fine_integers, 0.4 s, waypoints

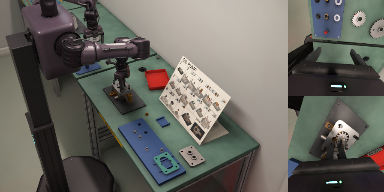R 393 6 66, 0 0 -100, 77 64 0, 15. L 371 355 171, 0 0 -100, 100 1 0, 98. Base. Camera -247 -1406 1256, 37 68 -63, 87 -49 0
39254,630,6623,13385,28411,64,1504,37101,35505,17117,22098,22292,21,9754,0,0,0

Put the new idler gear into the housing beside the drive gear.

39266,558,6559,13390,28418,42,3004,37099,35517,17110,22109,22302,43,9754,-17,-3,-1
